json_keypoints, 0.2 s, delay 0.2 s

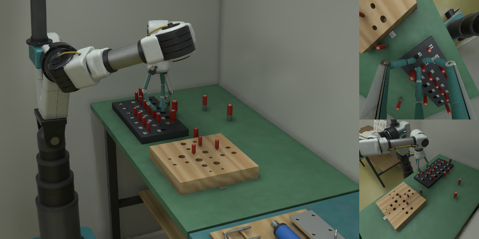R 395 -108 982, 0 -1 -100, -39 92 -1, 22, tips 0 -18 200, 15 9 200, -15 8 199. Base. Camera -356 -1986 1819, 37 84 -40, 91 -41 0
{"arm": {"points": [395.2, -106.1, 1102.5, 403.3, -126.8, 982.7, 387.0, -88.5, 982.2], "thumb": [0.0, -17.5, 199.7], "index": [14.8, 8.7, 199.8], "middle": [-14.7, 8.1, 199.1]}, "base": [0.0, 0.0, 0.000]}

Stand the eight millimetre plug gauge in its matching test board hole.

{"arm": {"points": [364.9, 4.6, 1094.9, 372.7, -14.9, 974.9, 356.6, 23.0, 974.8], "index": [14.3, 8.6, 199.3], "middle": [-14.8, 8.1, 199.1]}, "base": [0.0, 0.1, 0.000]}
